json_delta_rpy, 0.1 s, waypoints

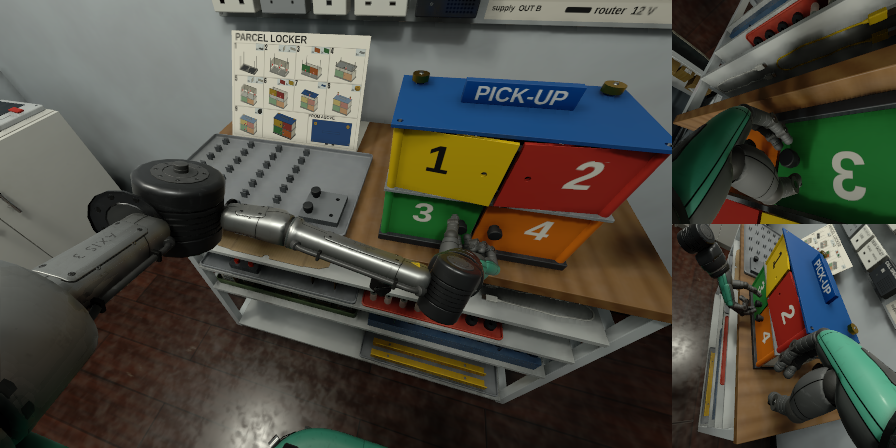R 452 -400 283, 0 1 -100, 50 87 1, 25, tips 15 27 125, 24 67 126, 6 67 125, -10 41 66, -21 39 60. L 521 -94 82, 100 -2 -2, 3 50 86, 38, tips 15 -20 124, 24 -72 125, 7 -74 125, -10 -40 66, -22 -39 59. Base. Head 15 40. Camera 142 22 480, 64 20 -74, 26 -96 -4

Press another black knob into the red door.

{"right": {"position": {"x": -0.1, "y": 0.2, "z": 0.1}, "rotation": {"roll": 0.0, "pitch": 0.1, "yaw": -0.6}, "thumb": {"thumb_x": 0.2, "thumb_y": 0.9, "thumb_z": -0.4}, "index": {"index_x": 0.0, "index_y": 0.2, "index_z": 0.0}, "middle": {"middle_x": 0.0, "middle_y": 0.2, "middle_z": 0.1}, "ring": {"ring_x": -0.1, "ring_y": -0.1, "ring_z": -0.3}, "little": {"little_x": 0.0, "little_y": -0.3, "little_z": 0.0}}, "left": {"position": {"x": -14.5, "y": 4.7, "z": 0.1}, "rotation": {"roll": 0.0, "pitch": 0.0, "yaw": 0.1}, "thumb": {"thumb_x": 0.1, "thumb_y": 0.0, "thumb_z": 0.0}, "index": {"index_x": 0.0, "index_y": -0.1, "index_z": 0.0}, "middle": {"middle_x": 0.0, "middle_y": -0.1, "middle_z": 0.0}, "ring": {"ring_x": -0.1, "ring_y": 0.1, "ring_z": -0.4}, "little": {"little_x": 0.4, "little_y": -0.1, "little_z": -0.5}}, "base": {"forward": -0.3, "left": 0.1, "turn_left": 0.0}, "head": {"pan": -0.4, "tilt": -0.2}}
